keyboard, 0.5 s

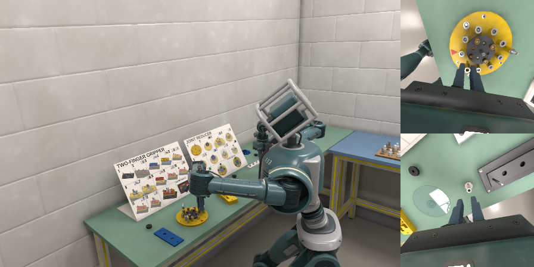R 329 748 1724, 1 100 -1, 87 0 50, 19. L -46 802 1314, 0 100 0, -46 0 89, 13. Base. Camera 861, -2 31 95, 100 6 0

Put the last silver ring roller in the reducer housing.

R> d4 w4 L> f2 x13
